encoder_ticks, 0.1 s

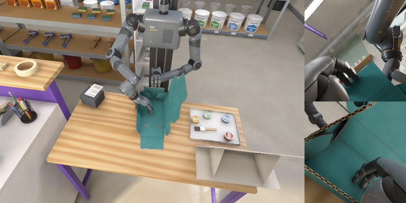R joints 49 30 -40 77 81 -77 -55, 607 -56 820, 1 -3 -100, -6 100 -3, 67, tips 17 5 124, 27 88 125, 6 88 124, -16 88 121. L joints 3 19 -58 100 -96 -67 102, 483 -3 900, 92 9 -37, -37 -4 -93, 71, tips 17 -3 124, 27 -90 125, 6 -91 125, -16 -90 121. Torso joints 612. Base. Camera 1391 76 1752, -68 -6 -73, -13 99 3
2603,2387,1595,2929,2968,1167,1424,67,17,5,124,27,88,125,6,88,124,-16,88,121,2082,2264,1384,3185,954,1280,3211,71,17,-3,124,27,-90,125,6,-91,125,-16,-90,121,612,0,0,2048

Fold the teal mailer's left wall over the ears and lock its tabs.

2605,2383,1589,2920,2964,1167,1424,68,17,5,124,27,88,125,6,92,125,-16,87,121,2066,2248,1400,3215,1017,1312,3146,71,17,-4,124,28,-90,125,6,-91,125,-17,-90,121,612,0,0,2048
